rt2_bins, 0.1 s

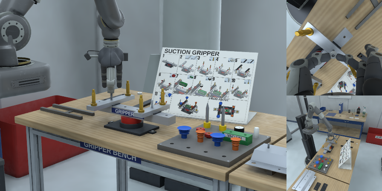R 507 56 134, 2 5 -100, 65 75 5, 14, tips 0 -23 158, 30 101 174, 0 15 161, -30 100 174. Base. Camera -641 -1367 555, 66 71 -24, 73 -68 -1

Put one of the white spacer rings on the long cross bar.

0 128 128 128 128 128 128 255 128 128 128 128 128 128 128 128 128 128 128 128 128 128 128
